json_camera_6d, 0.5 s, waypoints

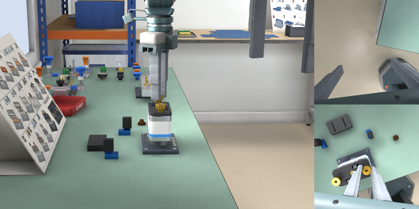R 5 -28 1326, -1 97 26, 44 -23 87, 24. L 199 -76 811, -1 97 26, -40 -24 89, 128. Base. Camera 439, 1 -97 -26
{"right": {"position": [0.005, -0.028, 1.326], "rotation": [-0.896, -0.120, 0.427, 0.443, -0.227, 0.867], "gripper": 0.024}, "left": {"position": [0.199, -0.076, 0.811], "rotation": [-0.918, 0.096, -0.386, -0.397, -0.240, 0.886], "gripper": 0.128}, "base": [0.000, 0.000, 0.000]}

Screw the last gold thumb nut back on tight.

{"right": {"position": [0.004, -0.027, 1.327], "rotation": [0.137, -0.252, 0.958, 0.991, 0.044, -0.130], "gripper": 0.020}, "left": {"position": [0.199, -0.076, 0.811], "rotation": [-0.918, 0.095, -0.385, -0.397, -0.239, 0.886], "gripper": 0.128}, "base": [0.000, 0.000, 0.000]}
